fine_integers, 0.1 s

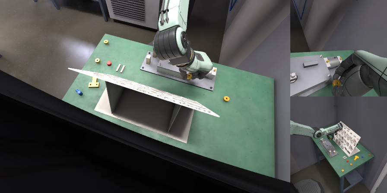R 624 200 914, -1 2 -100, -58 81 2, 14, tips 19 40 148, 31 72 150, 7 72 150, -14 52 67. Base. Camera 978 136 1405, -37 -14 -92, -33 94 -1
62431,19996,91376,9586,-29897,-344,1362,1908,3966,14835,3057,7238,14994,735,7239,14958,-1360,5156,6687,0,0,0

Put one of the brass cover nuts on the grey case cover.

61102,20259,91830,11437,-29202,-411,0,2045,5862,14235,2894,6295,14695,718,6291,14563,-1358,5160,6679,-9,0,-1
